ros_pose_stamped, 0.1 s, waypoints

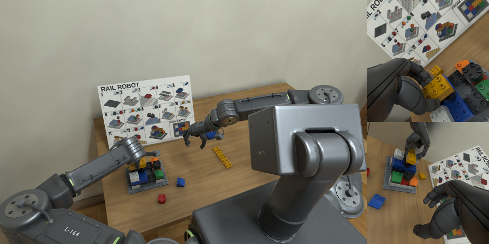R 489 -58 155, 0 -1 -100, 64 77 0, 41, tips 13 13 105, 20 66 105, 5 67 105, -8 34 55, -18 33 50. L 525 168 98, 0 -1 -100, -100 7 -1, 26, tips 13 -20 104, 20 -58 105, 5 -58 105, -9 -36 47, -18 -35 43. Base. Camera -57 245 789, 70 -32 -64, -38 -92 4
right_pose: {position: {x: 0.4885, y: -0.0584, z: 0.1554}, orientation: {x: 0.342, y: 0.940, z: -0.003, w: 0.001}}
right_gripper: {position: 0.0412}
right_thumb: {thumb_x: 0.0128, thumb_y: 0.0126, thumb_z: 0.1047}
right_index: {index_x: 0.0201, index_y: 0.0663, index_z: 0.1055}
right_middle: {middle_x: 0.0051, middle_y: 0.0667, middle_z: 0.1048}
right_ring: {ring_x: -0.0080, ring_y: 0.0337, ring_z: 0.0553}
right_little: {little_x: -0.0179, little_y: 0.0330, little_z: 0.0498}
left_pose: {position: {x: 0.5246, y: 0.1684, z: 0.0978}, orientation: {x: 0.681, y: -0.732, z: 0.006, w: 0.003}}
left_gripper: {position: 0.0259}
left_thumb: {thumb_x: 0.0130, thumb_y: -0.0197, thumb_z: 0.1045}
left_index: {index_x: 0.0202, index_y: -0.0582, index_z: 0.1049}
left_middle: {middle_x: 0.0051, middle_y: -0.0582, middle_z: 0.1050}
left_ring: {ring_x: -0.0087, ring_y: -0.0356, ring_z: 0.0469}
left_little: {little_x: -0.0182, little_y: -0.0350, little_z: 0.0430}
base: {forward: 0.0000, left: 0.0000, turn_left: 0.000}

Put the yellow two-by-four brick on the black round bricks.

right_pose: {position: {x: 0.4886, y: -0.0580, z: 0.1552}, orientation: {x: 0.341, y: 0.940, z: -0.004, w: 0.008}}
right_gripper: {position: 0.0413}
right_thumb: {thumb_x: 0.0126, thumb_y: 0.0127, thumb_z: 0.1047}
right_index: {index_x: 0.0193, index_y: 0.0661, index_z: 0.1054}
right_middle: {middle_x: 0.0051, middle_y: 0.0665, middle_z: 0.1047}
right_ring: {ring_x: -0.0081, ring_y: 0.0338, ring_z: 0.0548}
right_little: {little_x: -0.0177, little_y: 0.0326, little_z: 0.0494}
left_pose: {position: {x: 0.5244, y: 0.1707, z: 0.0951}, orientation: {x: 0.681, y: -0.732, z: 0.006, w: 0.003}}
left_gripper: {position: 0.0115}
left_thumb: {thumb_x: 0.0158, thumb_y: -0.0466, thumb_z: 0.0955}
left_index: {index_x: 0.0186, index_y: -0.0449, index_z: 0.1009}
left_middle: {middle_x: 0.0046, middle_y: -0.0446, middle_z: 0.1000}
left_ring: {ring_x: -0.0079, ring_y: -0.0349, ring_z: 0.0472}
left_little: {little_x: -0.0178, little_y: -0.0350, little_z: 0.0431}
base: {forward: 0.0004, left: 0.0001, turn_left: -0.001}
